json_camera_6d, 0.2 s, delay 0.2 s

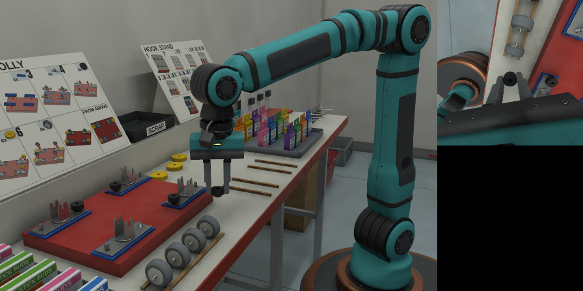R -2 92 876, 2 96 30, -100 2 -2, 27. Base. Camera 447, -2 -95 -30
{"arm": {"position": [-0.002, 0.092, 0.876], "rotation": [0.022, 0.295, -0.955, -1.000, 0.022, -0.017], "gripper": 0.027}, "base": [0.000, 0.000, 0.000]}

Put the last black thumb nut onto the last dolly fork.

{"arm": {"position": [-0.102, 0.099, 0.840], "rotation": [0.241, 0.284, -0.928, -0.970, 0.093, -0.224], "gripper": 0.015}, "base": [0.000, 0.000, 0.000]}
